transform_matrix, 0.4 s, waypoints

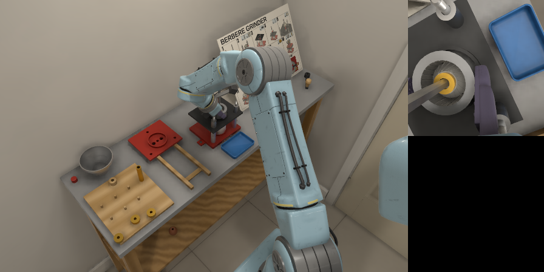R 564 -273 918, -16 -55 -82, -96 27 0, 66. Base. Camera 19 331 1705, 49 -46 -74, -69 -73 0
matrix: -0.223 -0.962 -0.158 0.564 -0.786 0.274 -0.554 -0.273 0.577 0.001 -0.817 0.918; gripper: 0.066
base: 0.000 0.000 0.000

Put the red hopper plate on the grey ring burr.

matrix: -0.223 -0.962 -0.157 0.562 -0.786 0.273 -0.555 -0.272 0.577 0.000 -0.817 0.931
